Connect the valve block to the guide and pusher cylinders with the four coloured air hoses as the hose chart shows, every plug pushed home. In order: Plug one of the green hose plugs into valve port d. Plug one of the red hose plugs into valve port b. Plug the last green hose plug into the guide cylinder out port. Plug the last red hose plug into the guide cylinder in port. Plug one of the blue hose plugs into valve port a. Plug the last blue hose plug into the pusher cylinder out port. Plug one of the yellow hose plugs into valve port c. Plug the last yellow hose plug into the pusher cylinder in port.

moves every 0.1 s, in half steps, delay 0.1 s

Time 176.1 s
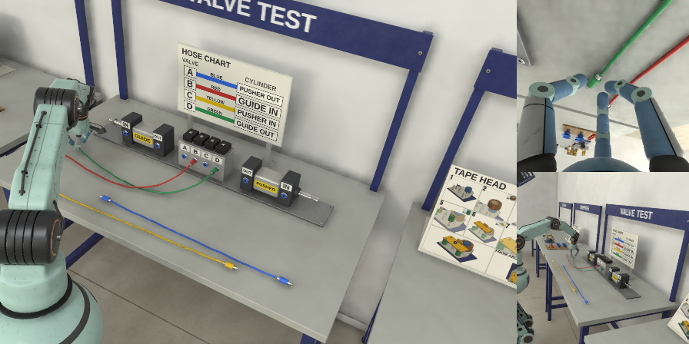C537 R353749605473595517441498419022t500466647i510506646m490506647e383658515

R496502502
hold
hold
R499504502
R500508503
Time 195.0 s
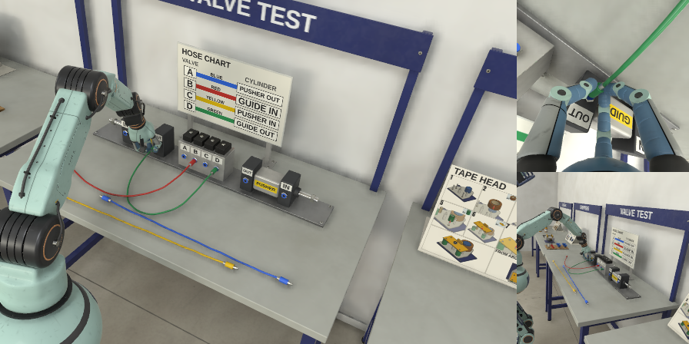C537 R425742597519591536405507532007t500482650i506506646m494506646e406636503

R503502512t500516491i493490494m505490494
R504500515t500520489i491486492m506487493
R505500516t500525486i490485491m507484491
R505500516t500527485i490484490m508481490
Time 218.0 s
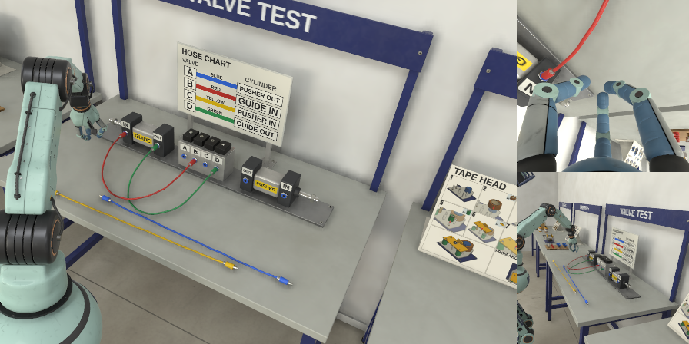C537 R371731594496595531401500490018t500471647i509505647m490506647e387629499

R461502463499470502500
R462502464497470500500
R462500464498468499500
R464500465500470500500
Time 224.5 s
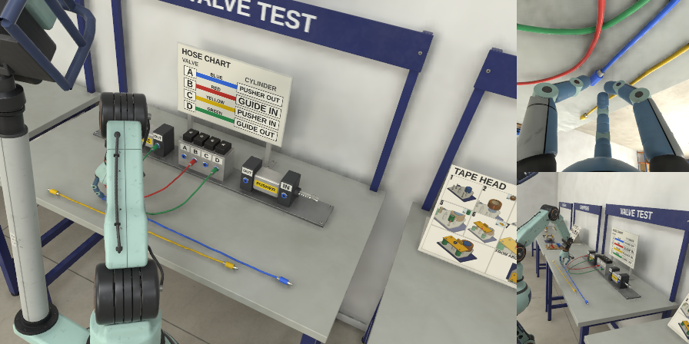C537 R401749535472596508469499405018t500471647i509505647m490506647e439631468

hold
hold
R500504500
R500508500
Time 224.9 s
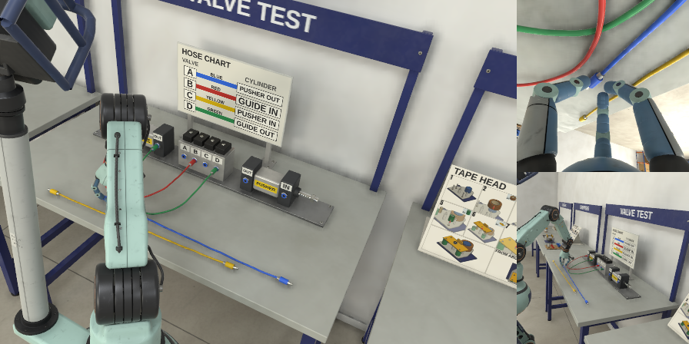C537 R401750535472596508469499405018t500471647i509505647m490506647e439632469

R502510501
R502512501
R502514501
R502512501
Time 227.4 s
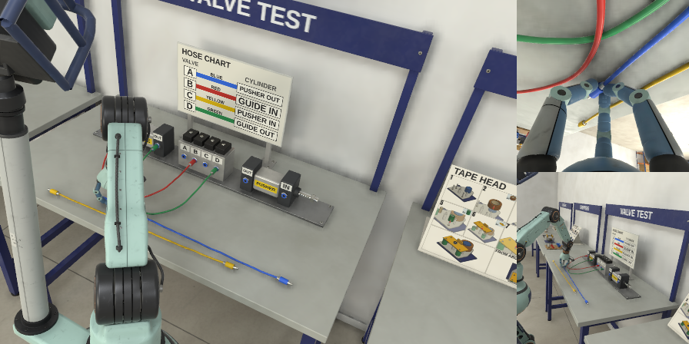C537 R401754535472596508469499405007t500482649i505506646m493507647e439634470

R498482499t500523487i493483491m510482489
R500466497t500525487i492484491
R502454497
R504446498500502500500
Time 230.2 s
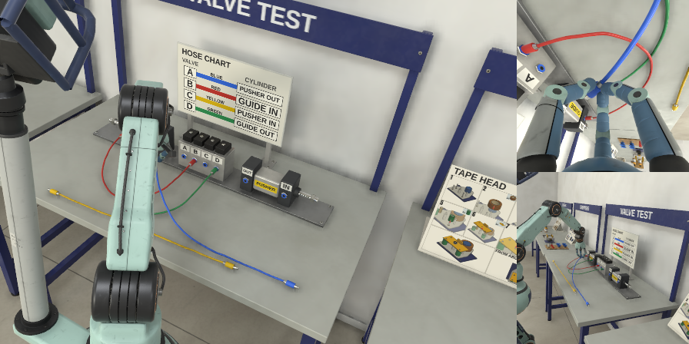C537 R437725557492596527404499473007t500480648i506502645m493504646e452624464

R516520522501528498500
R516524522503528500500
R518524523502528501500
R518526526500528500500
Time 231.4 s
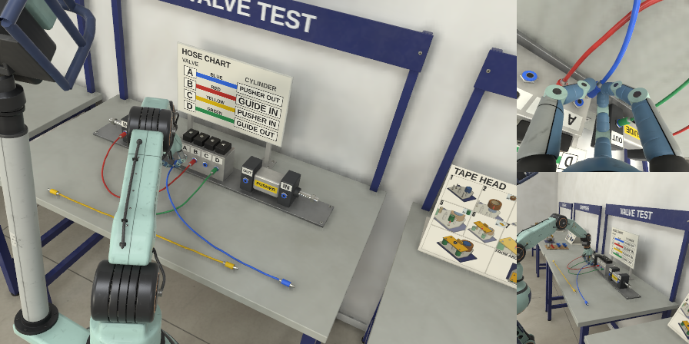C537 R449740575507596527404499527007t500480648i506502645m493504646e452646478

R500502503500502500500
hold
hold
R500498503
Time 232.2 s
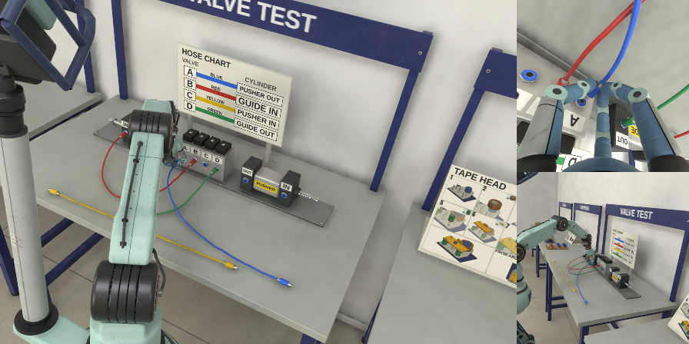C537 R450741577507596528404499528007t500480648i506502645m493504646e452648480

R505500514500502500500
R506500512
R504502511
R501500508
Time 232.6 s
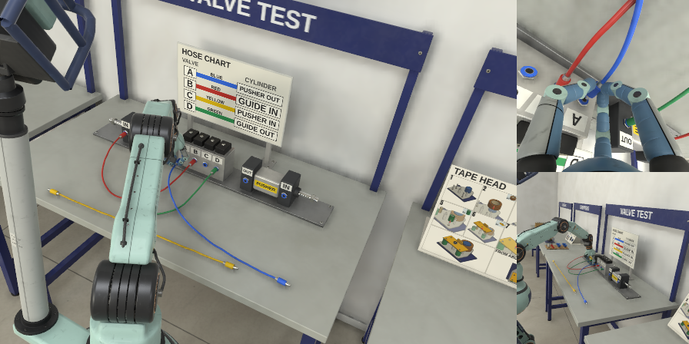C537 R451741580508596527404499529007t500480648i506502645m493504646e452652481

hold
R499500502
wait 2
R502500501
R503500502
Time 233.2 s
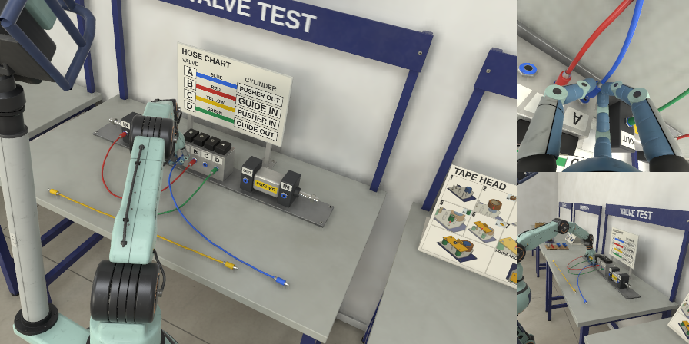C537 R451741581508596527404499529007t500480648i506502645m493504646e452652481

R502502504
R501502506
R501500506
R502500504
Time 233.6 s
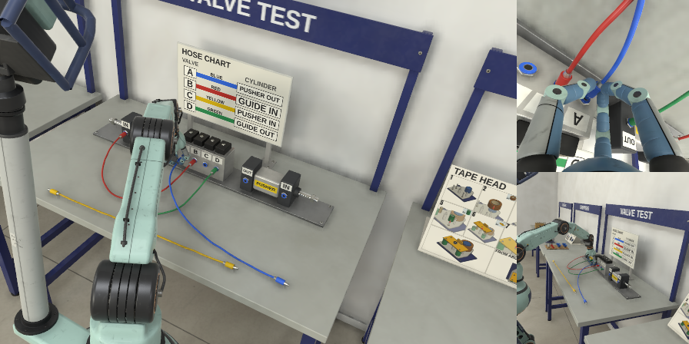C537 R451741582508596527404499529006t500480648i506502645m493504646e452654482

R502500504
R501500506
R501500506
R502502504
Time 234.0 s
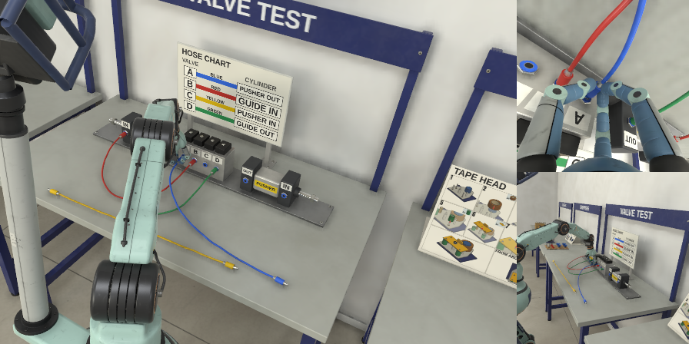C537 R452741582508596527404499529006t500480648i506502645m493504646e452655482

R502502504
hold
hold
hold
R501500506
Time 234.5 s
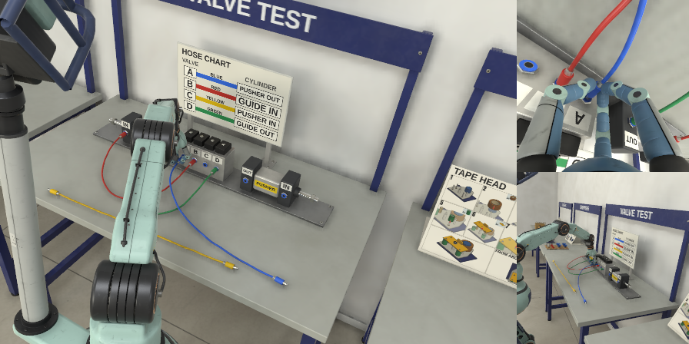C537 R452741582508596527404499529006t500480648i506502645m493504646e452655483

R503500510
R504500511
R504500511
R506500512
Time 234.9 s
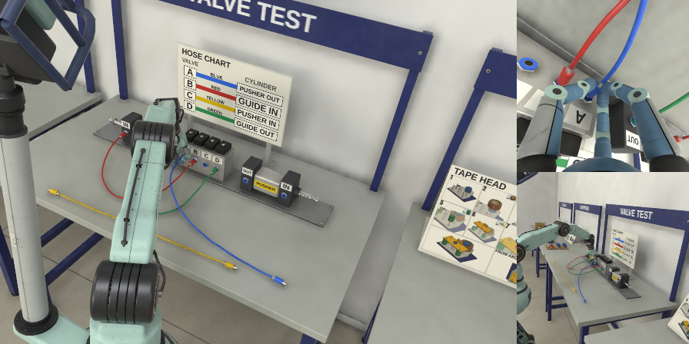C537 R452741583508596527404499530006t500480648i506502645m493504646e452657483

R508502516
R508502516t500515498i496500499m505497497
R510502517t500514498i494500497m507496495
R508502519t500514498i491499496m509494494
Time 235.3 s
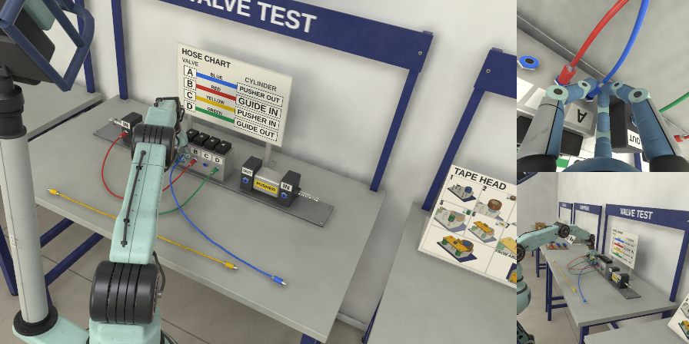C537 R453740585508596527405499530008t500482650i509506647m495506645e452660484

R505506516t500520493i486494493m509490492
Rt500524488i485493491m508486491
Rt500526485i484492491m507482490
hold
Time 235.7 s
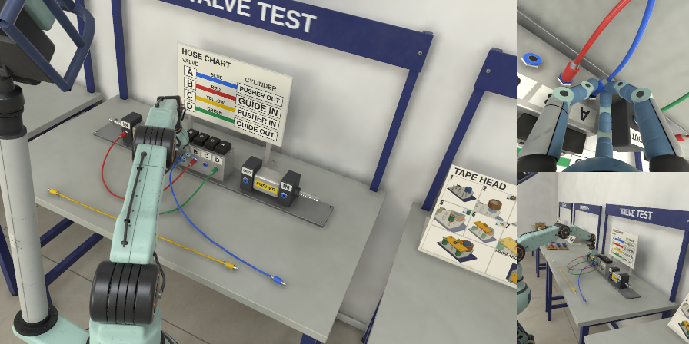C537 R453740585508596526405500530008t500484649i510507647m496507645e452661484

Rt500505496m500493499
Rt500508494m500489498
Rt500512492m500485497
Rt500519489m501484496
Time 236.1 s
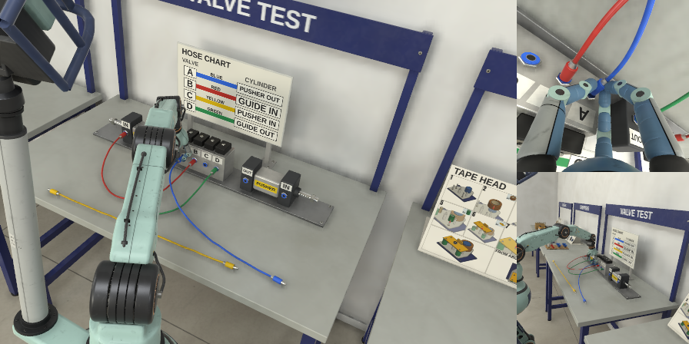C537 R453740585508596527404499529008t500481648i510505647m496505645e452661484

R504506508t500524487m503484495
R502506504m504483493
R502506501
R498504499
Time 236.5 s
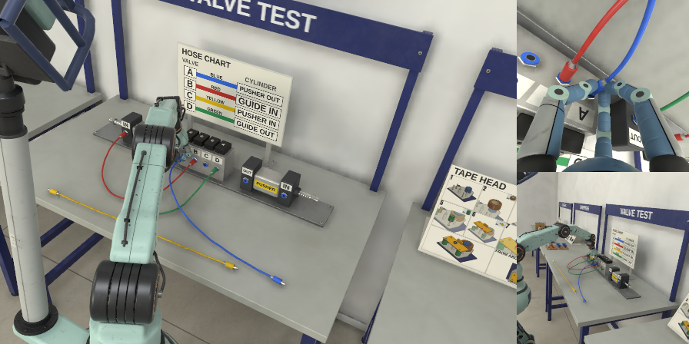C537 R453740585507596527404499529007t500483647i508506647m495505646e452659484

R497504498
R497504498
R497504498
R497504498
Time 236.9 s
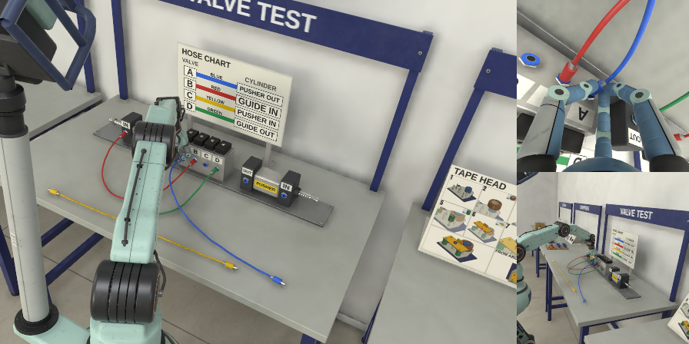C537 R453740584508596528404499529006t500484647i506507646m493505647e452657483

hold
hold
Rt500493500i504503500m498501500
Rt500491498i507504500m497502500
Rt500491497i507504500m496503500
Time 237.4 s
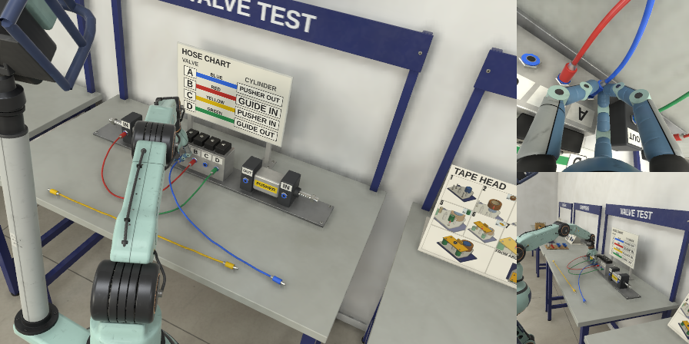C537 R453740584508596528404499529009t500482646i506507645m492505647e452657483

Rt500491496i504502500m497503500
Rt500492501i500499501m499500500
Rt500496503i498497501m501499500
Ri498497501
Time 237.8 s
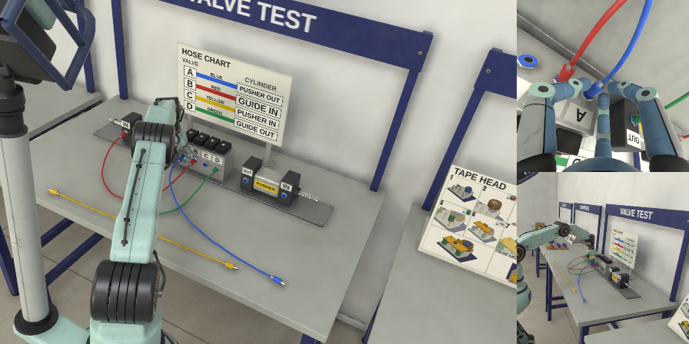C537 R452741584508596527404499529022t500470644i511509646m489507647e452657483

Rt500502501i499497500
Rm500499500
Ri500499500
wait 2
R500500500501500498500
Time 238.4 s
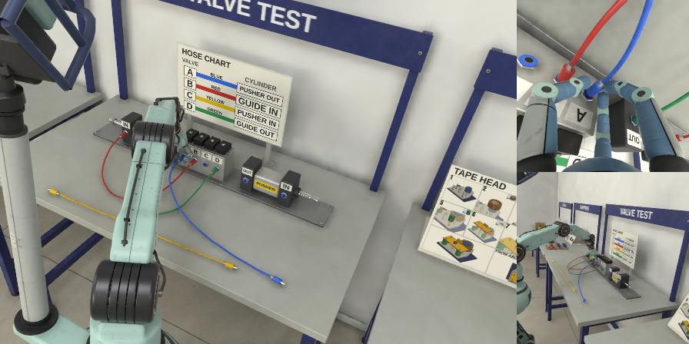C537 R452741584508596527404499529019t500472646i510506647m490506647e452657483

R498502499504500495500
R498504499506502492500
R498504499509502492500
R498504499510502490500
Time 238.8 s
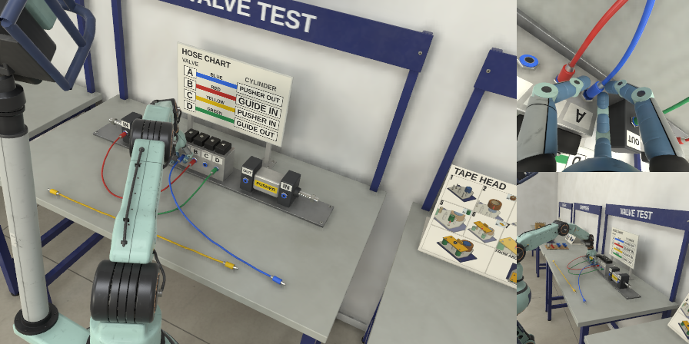C537 R452741584512594532405502530018t500472646i510506647m490506647e451654482

R500504500507502490500
R498502499505500494500
R498502499505500496500
hold
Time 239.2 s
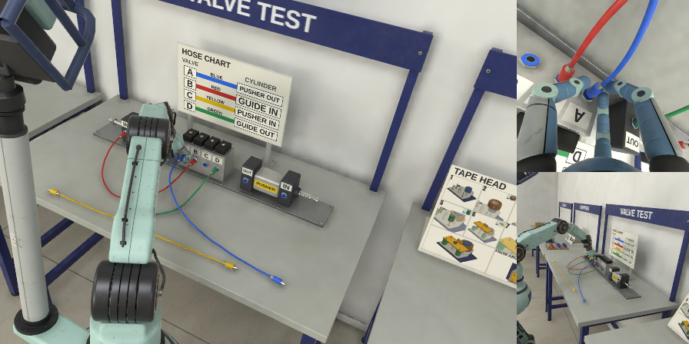C537 R452742584517592536405506531018t500472646i510506647m490506647e449652481

R500500500501500498500
hold
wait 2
Rt500508500i494496497m506496497
Rt500510502
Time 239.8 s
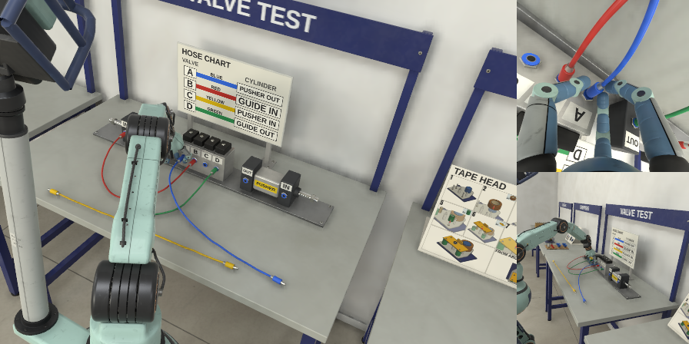C537 R452742584518591537405506531018t500472646i510506646m490506647e449652481

Rt500511502i495497498
Rt500511501i494496498m507496497
Rt500513499i491494496m510493495
Rt500517496i489492494m512491493
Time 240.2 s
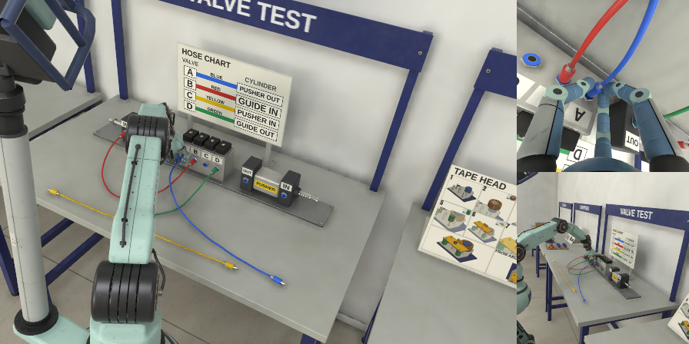C537 R452742584518591537405506531009t500479650i507505646m493505646e449651481

Rt500522492i488490493m513490492
Rt500528486i487488491m513489490
Ri488487490m513488490
hold
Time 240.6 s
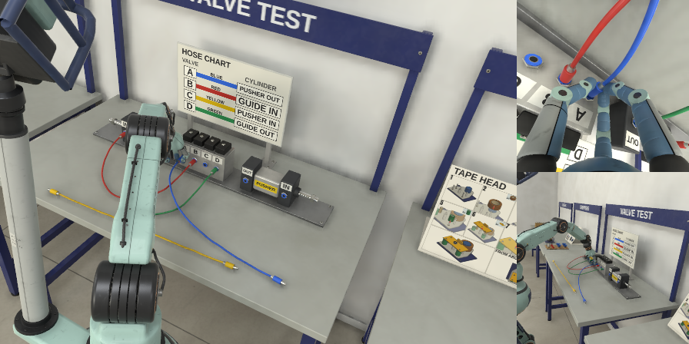C537 R452741584518591537405506531007t500481651i506506647m494505646e449651481

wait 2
R499504504
R500504507
R501502508
R502502511
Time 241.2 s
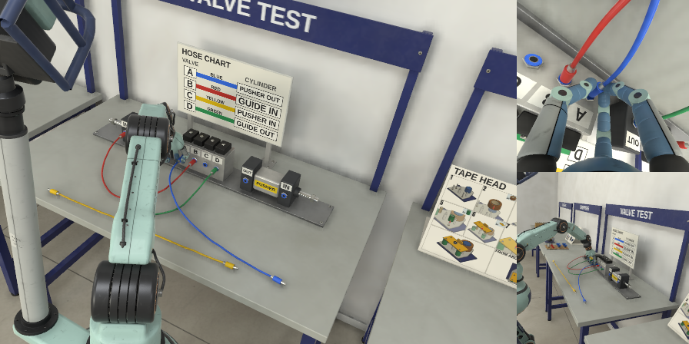C537 R453741584518591536405506531007t500482650i506506647m494506646e449652481

R504502515
R505502516
R507502518t500509495i496495496m502495497
R506502519t500512492i493491493m503492495
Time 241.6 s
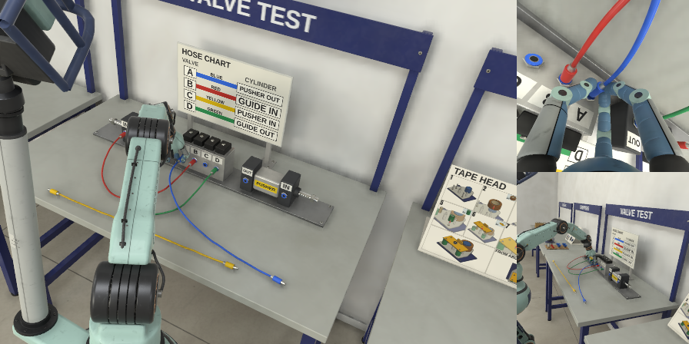C537 R453741584518592536405506532008t500482650i508506647m495506646e449653482

R507502520t500515491i490488492m504489494
Rt500521488i488487490m504486492
R506502512t500527485i489487491m505484492
Ri489487492m506482492
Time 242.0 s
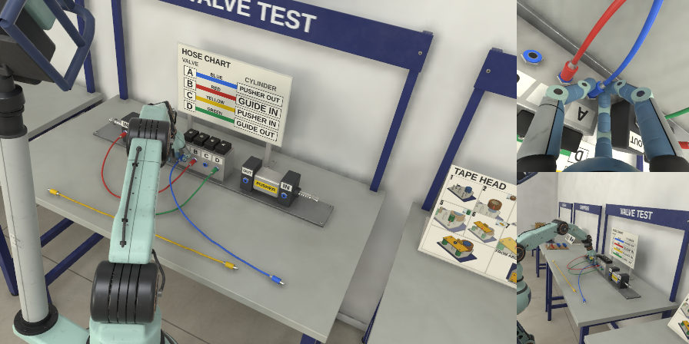C537 R453742586518592536405506531008t500481648i509506645m496505644e450655482

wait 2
R506502512
R508502513
hold
R508502516
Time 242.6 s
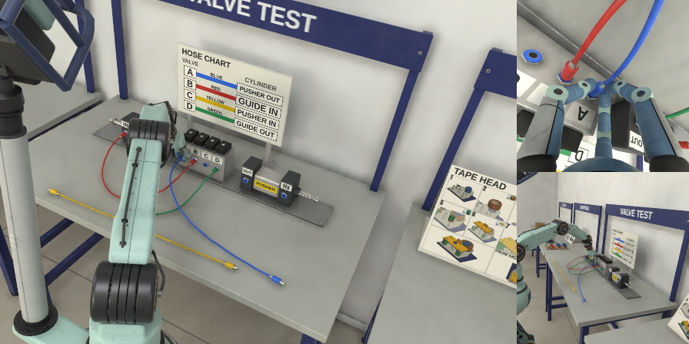C537 R453742586518592536405506531008t500481648i509506646m496505644e450655482

hold
hold
R508502513
R507502510
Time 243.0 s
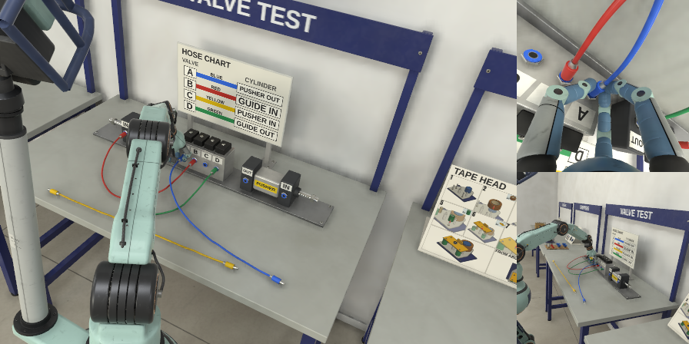C537 R453742586518592536405506531008t500481648i510506646m496505644e450655482

R505502506
R504502505t500510498i492495497m500496499
R502502501t500516496i490494497m501493499
R500502497t500517496m501490498
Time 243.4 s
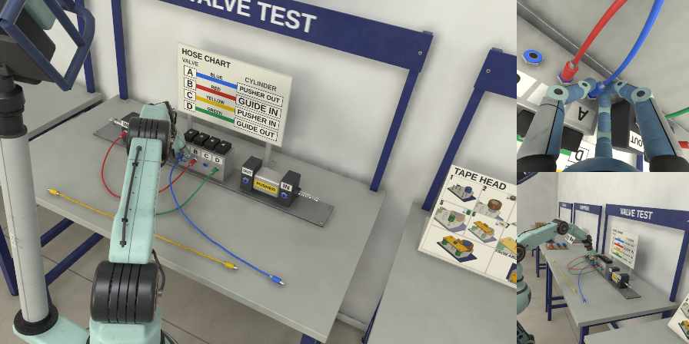C537 R453741585518591536405506531009t500481649i509507647m495506645e450653482

R498504496t500520493i490491495m503487496
Rt500525488i488488492m505483493
R497504498t500528484i488485490m508481490
R496504495
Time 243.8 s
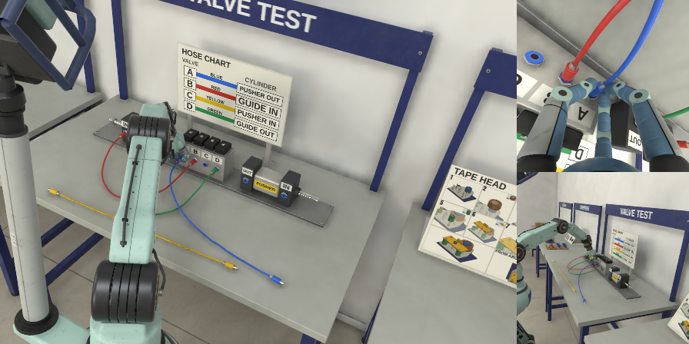C537 R453741585518591537405506531008t500482650i507507647m494506646e450652481

hold
Rt500508496i496494496m504495497
Rt500513492i494491494m506492494
Rt500517490i494488493m508490493
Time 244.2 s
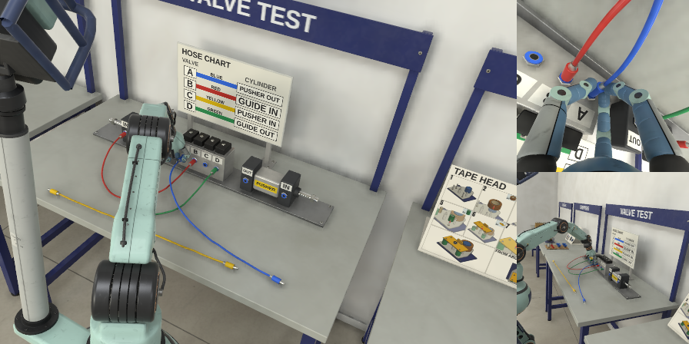C537 R453741585518591537405506531009t500481649i506506646m493506646e450652481

Rt500503495i497488494m504493495
Rt500492497i499487495m503495496
Rt500491497i501488496m502496497
Rt500490497i503491498m501501499
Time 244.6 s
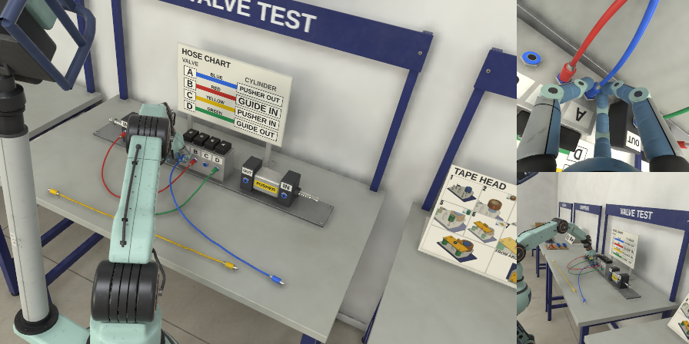C537 R452742585518591537405506531011t500473646i507500644m493502644e449652481

Rt500484500i504497502m500505502
R504500498t500490503i505502504m499505503
Rt500497503i505506504
Rt500503503i505510505
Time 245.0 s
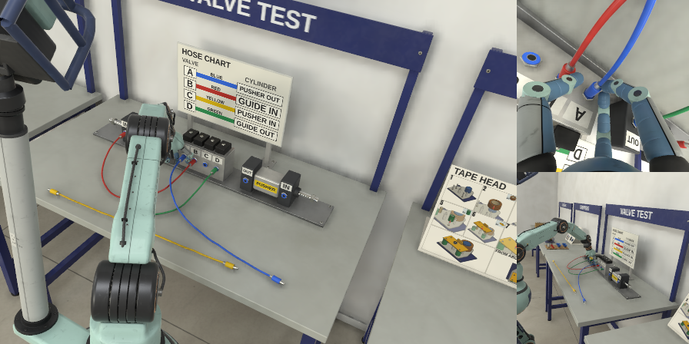C537 R452742584518591537405506531023t500461647i510502647m492507646e449652481

Rt500506503i502511503
Rt500507503i498503500
Rt500502500i496497497
Rt500498499i497494497
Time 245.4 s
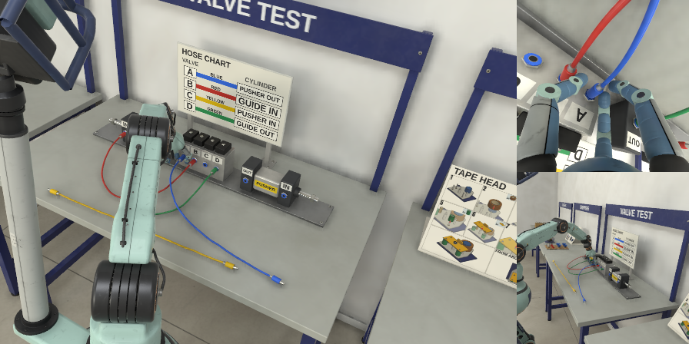C537 R453742584518591537405506531022t500468651i511509649m492507647e450652481

hold
Rt500497499
R496498499
R494496498t500501499m499499500
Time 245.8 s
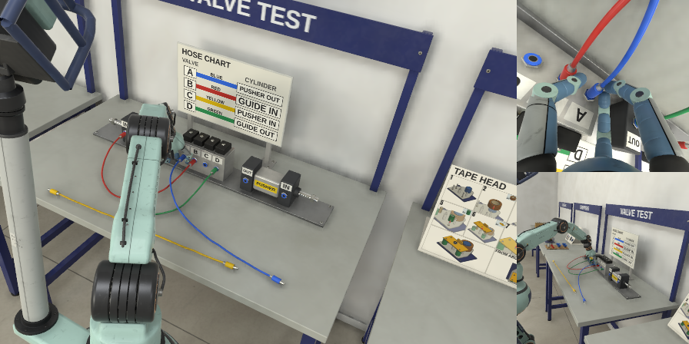C537 R452742584518591537405506531022t500465649i509506647m492507647e449652481

R494490495t500503499
R493484492t500504498m498499500
R492480491
R493480490t500502499
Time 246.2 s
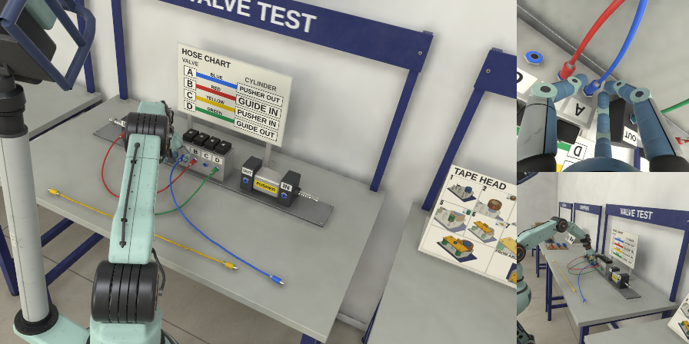C537 R451739583518591537405506531020t500468647i509506647m491506647e449650480

R496482492
R498484496t500501500
R498490496
R498492499
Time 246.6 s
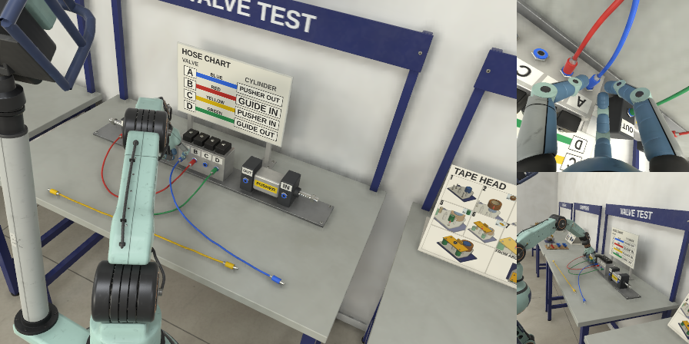C537 R450735581518591537405506531019t500469647i509506647m490506647e449645478

R500494500
R500498500
hold
hold
R504494488499504502500
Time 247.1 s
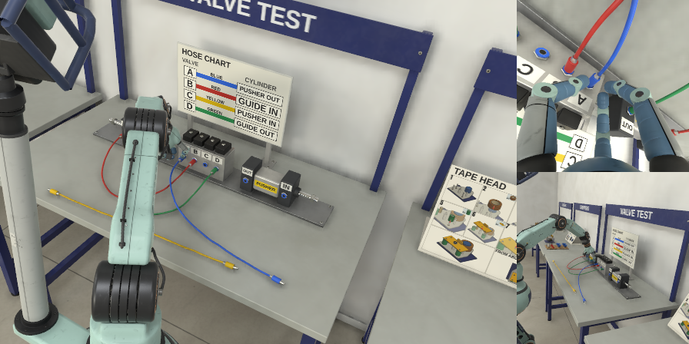C537 R450735581518591537405506531019t500470647i509506647m490506647e449645478

R509486474499506502500
R516478462498508503500
R520476450498512503500
R527478440499518504500
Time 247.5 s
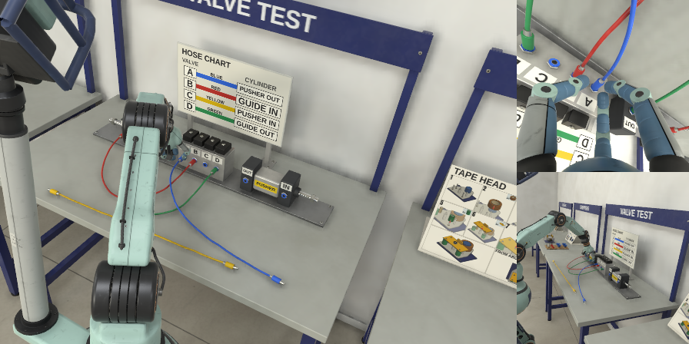C537 R453731573518592535407505537019t500470647i509506647m490506647e451636473

R532482434498520503500
R537490431498520503500
R542498431498524503500
R543502433496524502500
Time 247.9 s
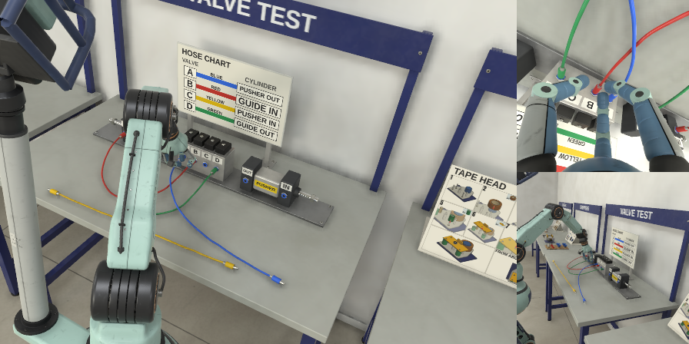C537 R462728558521593531414502552019t500470647i509506647m490506647e454625465

R542502434496524502500
R541500436499526502500
R543500437499526502500
R543502437496526502500
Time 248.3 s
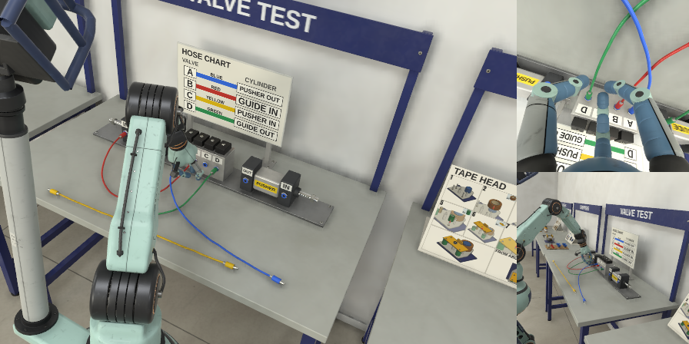C537 R471728544525593526426501567019t500470647i509506647m490506647e458618458

R545506437497528500500
R545504437497528500500
R544504435499528502500
R544504435499528502500
